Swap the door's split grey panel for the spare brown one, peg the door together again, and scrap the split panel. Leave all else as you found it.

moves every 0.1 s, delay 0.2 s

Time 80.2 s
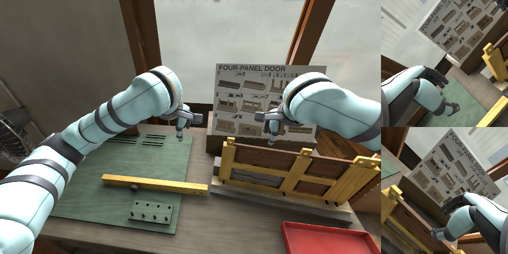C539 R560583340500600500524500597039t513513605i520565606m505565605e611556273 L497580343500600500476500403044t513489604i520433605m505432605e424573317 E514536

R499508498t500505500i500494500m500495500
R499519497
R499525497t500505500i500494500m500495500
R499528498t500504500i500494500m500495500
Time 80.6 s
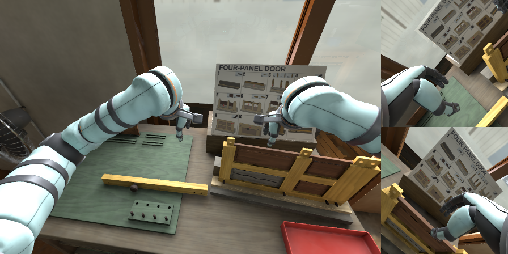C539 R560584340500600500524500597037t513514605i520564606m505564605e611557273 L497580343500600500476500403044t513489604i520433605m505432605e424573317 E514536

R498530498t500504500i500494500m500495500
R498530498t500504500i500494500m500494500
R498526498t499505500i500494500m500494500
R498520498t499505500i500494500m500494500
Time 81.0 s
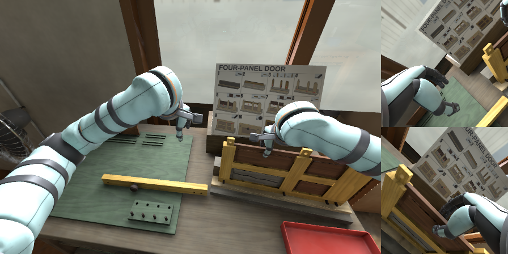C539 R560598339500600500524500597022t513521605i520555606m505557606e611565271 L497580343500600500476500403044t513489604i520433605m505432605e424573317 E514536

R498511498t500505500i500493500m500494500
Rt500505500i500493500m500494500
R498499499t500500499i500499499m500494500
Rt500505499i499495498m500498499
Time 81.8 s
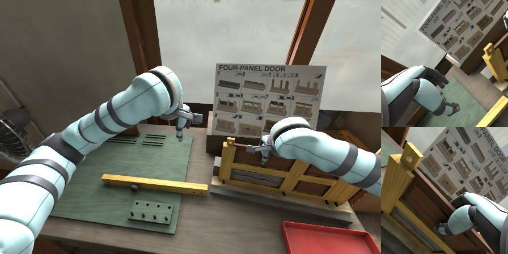C539 R560606339500600500524500597010t513525605i520547606m505548606e611571270 L497580343500600500476500403044t513489604i520433605m505432605e424573317 E514536

R498468499t501514496
R497457499i497491497
R497456498
R497460498
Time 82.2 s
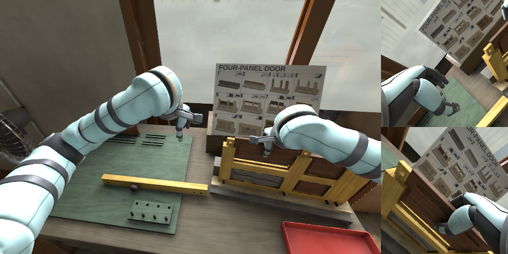C539 R560596339500600500524500597009t513526605i521547606m506548605e611566271 L497580343500600500476500403044t513489604i520433605m505432605e424573317 E514536

R497469494
R496477488
R498482483e507494493
R502484480e511496489 L500499498
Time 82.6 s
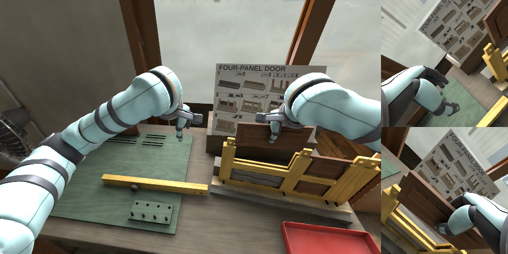C539 R560582338500600500524500597009t512526605i520547606m506548605e612555272 L497580343500600500476500403044t513489604i520433605m505432605e424573317 E514536

R511488481e515498484 L510500497e516493506
R522491484e520503477 L523501497e527490509
R537492484e526505468 L540502497e544495510
R548492481t503514496m499494498e529505458 L553504495e559500509
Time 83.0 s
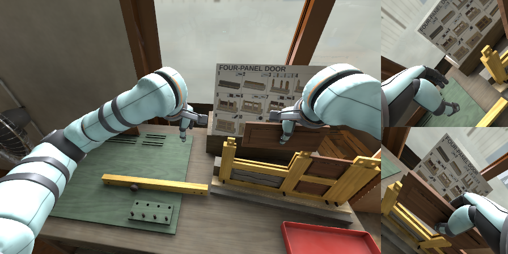C539 R564575330500600501524500597009t512526605i520547606m506548605e616550268 L501580343500600500476500403044t513489604i520433605m505432605e425571318 E514536

R553491479e528504453 L560504494e566502504
R554489479 L562504493e568502498
R554489478 L561505493e568502492
R553489478 L559505493e566502486
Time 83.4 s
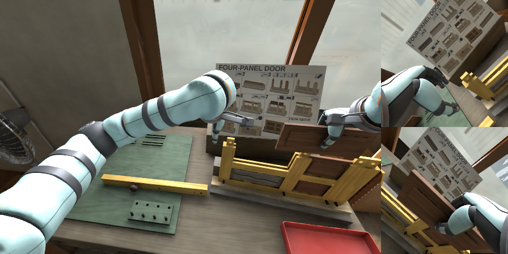C539 R585572322499600500524500597009t512526605i520547606m505548605e627550251 L524582342499600500476499403044t513489604i520433605m505432605e444568321 E514536

R553489478 L554506493e558492485
R554489479 L547510494e548487485
R555489479 L534519495e536496486
R554489479 L521528496
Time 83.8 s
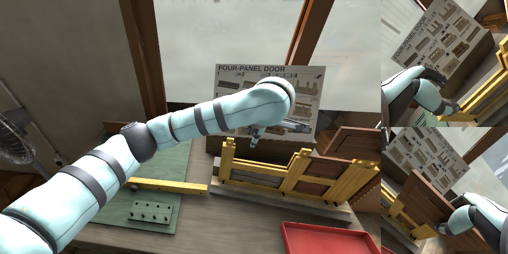C539 R610568313499600500524500597009t512526605i520547606m505548605e633547228 L550586341499600500476499403044t513489604i520433605m505432605e469566317 E514536

R551489480 L508531498
R546490480 L500530498
R534493483 L497527498
R522495487 L497521498
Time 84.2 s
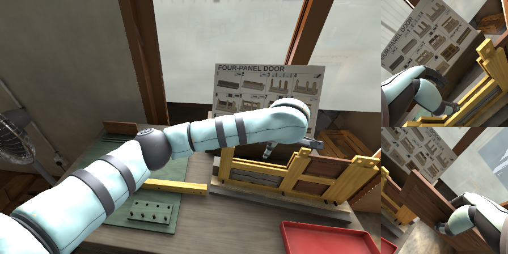C539 R634564305499600500524500597009t512526605i520547606m505548605e632538211 L559598340499600500476500403044t513489604i520433605m505432605e477568314 E514536

R511497491 L498512498
hold
R499500496500501499500
hold
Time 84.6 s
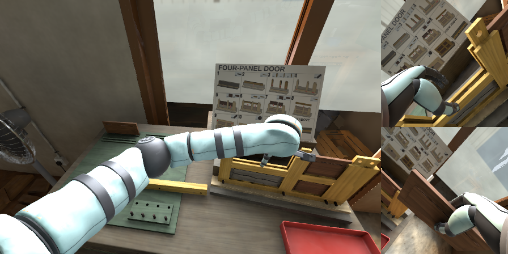C539 R643562301499600500524501597009t512526605i520547606m505548605e630531205 L559605340500600500476500403044t513489604i520433605m505432605e477573313 E514536

R498499496500500499500
hold
L497501498t500496500i500503500m500503500
L497511498t500494500i500505500m500505500
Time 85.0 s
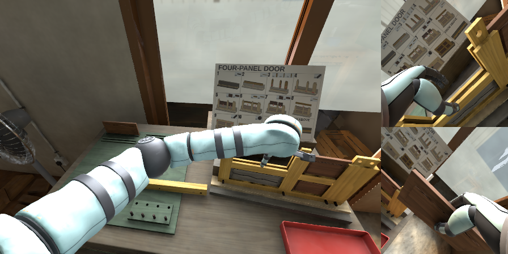C539 R643563301501600499525501597009t512526605i520547606m505548605e630531205 L559605340500600500476500403044t513489604i520433605m505432605e477574313 E514536

L497521498m500505500
L497525499t500496500i500505500m500505500
L497523499t500496500i500505500m500505500
L497513498i500505500m500505500
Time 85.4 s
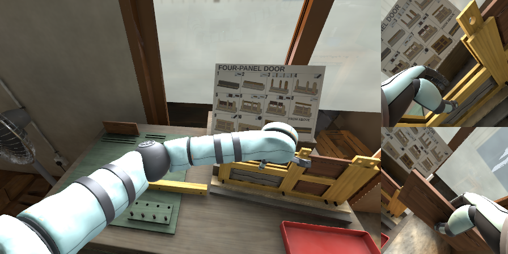C539 R643563301501600499525501597009t512526605i520547606m505548605e630531205 L559612340500600500476500403034t513484604i520437605m505437605e476576312 E514536

Lt499496500i500505500m500505500
Lt499496500i500505500m500505500
L498499498t500496500i500505500m500505500
Lt500496500i500505500m500505500
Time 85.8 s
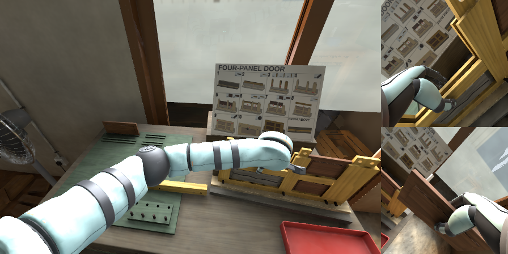C539 R643563301500600499525501597009t512526605i520547606m505548605e630531205 L559617340500600500476500403024t513480604i520443605m505443605e476579311 E514536

Lt500501500i500505500m500505500
Lt500496499i500501499m500501499
Lt501490497i500502498m500502498
Lt502484496i499504498m500504498
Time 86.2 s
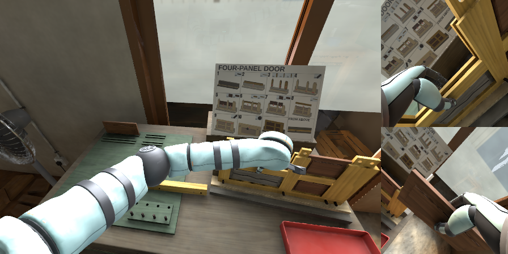C539 R643563301500600499525501597009t512526605i520547606m505548605e630531205 L559617340500600500476500403019t512479605i520447606m505447606e476579311 E514536

R498498496 L497497498
L497490498t501487497i499506499m499506498
L497481498i499507498m499507497
L498469498
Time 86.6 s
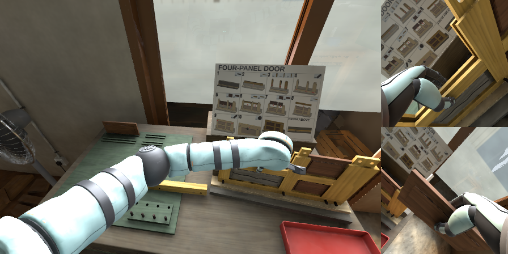C539 R643563301500600499525501597009t512526605i520547606m505548605e630531205 L559617340500600500476500403018t513477604i520447605m506447605e475579311 E514536

L498459499
L498453498e513472502
L497453497e513470501
L497461497
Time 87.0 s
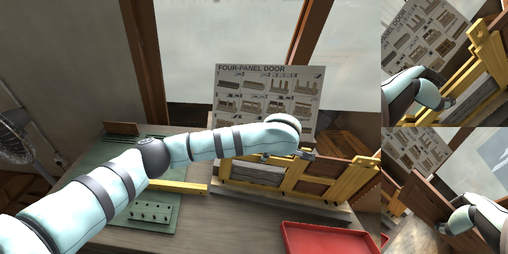C539 R643563301500600499525501597009t512526605i520547606m505548605e630531205 L559602340500600500476500403017t513477604i520447605m505447605e476574312 E514536

L496470495
L495478488
L493484483
L491494481e503491500
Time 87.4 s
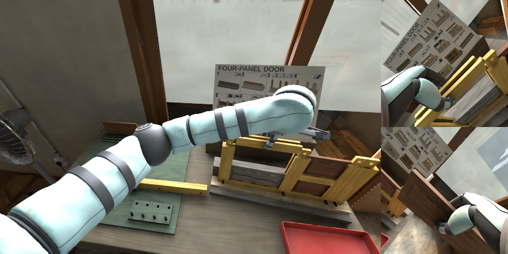C539 R643563301500600499525501597009t512526605i520547606m505548605e630531205 L558587339500600500476500403017t513477604i520447605m505447605e478565314 E514536

L490505481e499491502
L489519484499500500500
L488531486
L485542485
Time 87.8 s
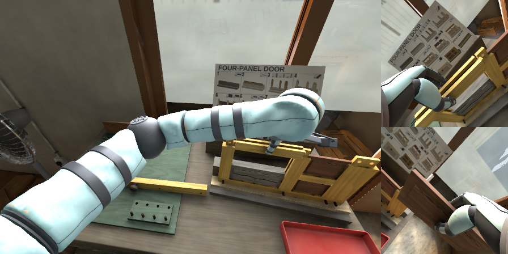C539 R643563301500600499525501597009t512526605i520547606m505548605e630531205 L556587331500600501475501403017t513477604i520447605m505447605e475561316 E514536

L483550483
Rt503515495m500496498 L482554482
L482554481
L482554481e492538487
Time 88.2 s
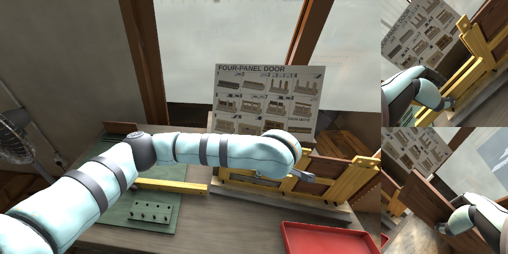C539 R643563301500600499525501597009t512526605i520547606m505548605e630531205 L550607325500600500475500403017t513477604i520447605m505447605e469572316 E514536

L482554482e492538484
L485550484e494529486
L488544488e498519488
L493534493e502512491
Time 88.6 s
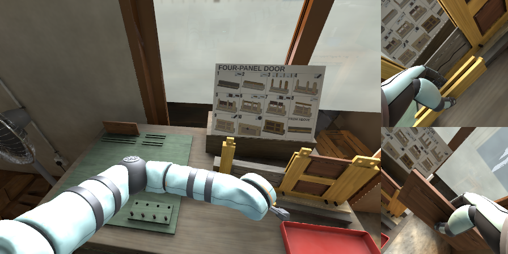C539 R643563301500600499525501597009t513526604i520548606m506549605e630531205 L543631318500600500475500403017t513477604i520447605m505447605e462589311 E514536

L496523497e506506494
L497512498
hold
hold
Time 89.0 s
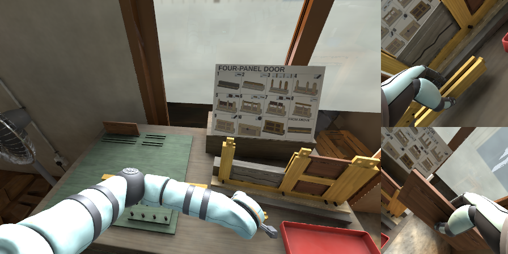C539 R643563301500600499525501597009t513526604i520548606m506549605e630531205 L541645316500600500476500403017t513477604i520447605m505447605e459596308 E514536

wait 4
L499498499
hold
hold
hold
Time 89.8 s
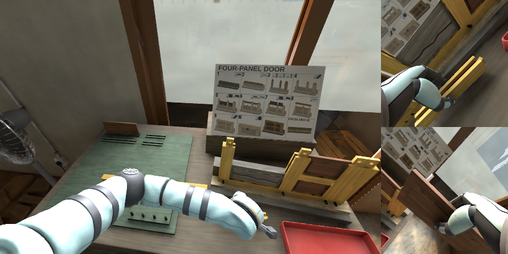C539 R643563301500600499525501597009t513526604i520548606m506549605e630531205 L541646316500600500476500403017t513477604i520447605m505447605e459596308 E514536

L498506499
L499513499500501499500
L499512499
L498508499
L498504498
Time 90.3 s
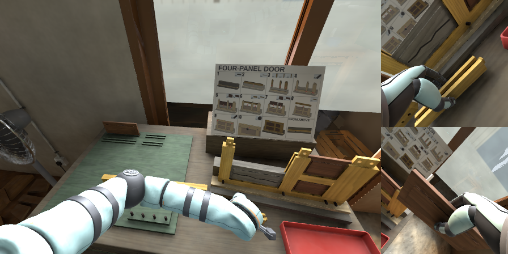C539 R643563301500600499525501597009t513526604i520548606m506549605e630531205 L541649316500600500475500403017t513477604i520447605m505447605e459597307 E514536

hold
hold
L498500499
Lt500490498i499504499m500504499
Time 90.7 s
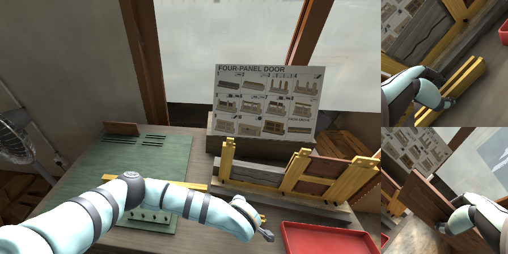C539 R643563301500600499525501597009t513526604i520548606m506549605e630531205 L541651316501600500475500403017t513477604i520447605m505447605e459598307 E514536

L498500499500500501500t500497500i500501500m500501500
Lt500501500i500499500m500499500
Lt500501500i500499500m500499500
L498500499500500499500t500502500i500498500m500498500
R498498497 Lt500502500i500498500m500498500
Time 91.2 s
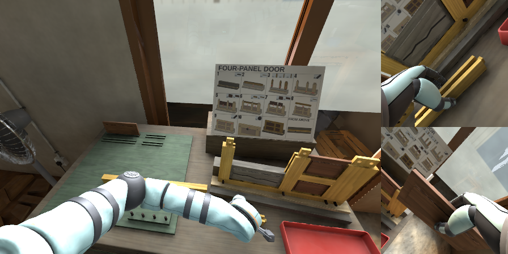C539 R643563301500600499525501597009t513526604i520548606m506549605e630531206 L541651316500600500475499403020t512479605i520446605m505446605e459598307 E514536

L498497499t500506500i500494500m500493500
L499487499t500506500i500492500m500492500
L500475501m500493500
L503462505i500496500e513483509
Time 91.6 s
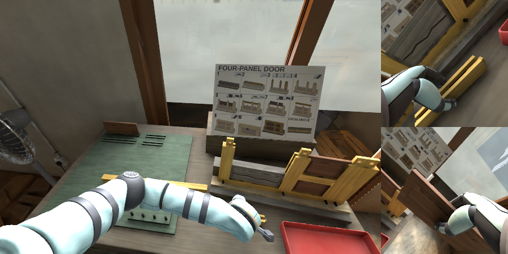C539 R643563302500600499525501597009t513526604i520548606m506549605e630532206 L541651316501600499475500403026t512481605i520443605m505443605e459598307 E514536

L507451510e518476511
L512446517e522472510
L515446522e525469509
L516446523e527467508
